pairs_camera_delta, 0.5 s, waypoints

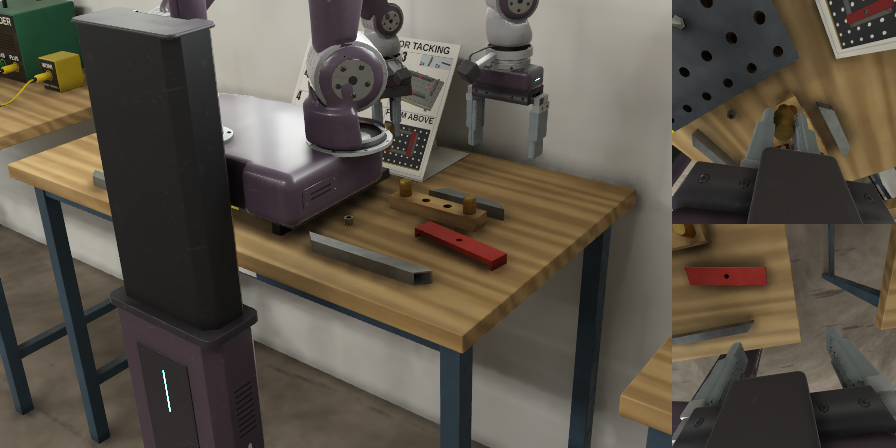R 262 -127 1336, 4 90 43, 77 25 -59, 94. L 102 -188 1718, 7 90 44, 98 -14 12, 24. Base. Camera 1603, -5 -90 -44

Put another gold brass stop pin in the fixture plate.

R: position x=+0 y=+0 z=+0 rotation rx=+0.0 ry=+0.0 rz=+0.0 | L: position x=-137 y=-50 z=+126 rotation rx=+0.3 ry=-0.3 rz=+0.4 grip=-24
